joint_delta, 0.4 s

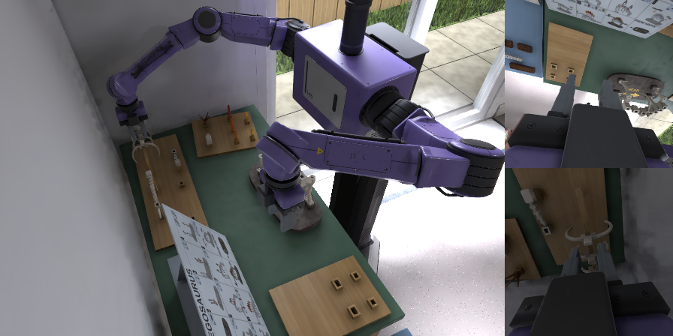R joints 108 32 39 55 -28 -82 -52, 636 -364 931, -1 0 -100, 99 -12 -1, 28. L joints 147 61 49 104 -24 -118 75, 459 320 1151, 0 0 -100, 0 -100 0, 40. Torso joints 772. Base. Camera 707 721 1822, -29 -61 -74, -89 46 -4

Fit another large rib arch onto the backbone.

R489497500495497511494500 B500500500
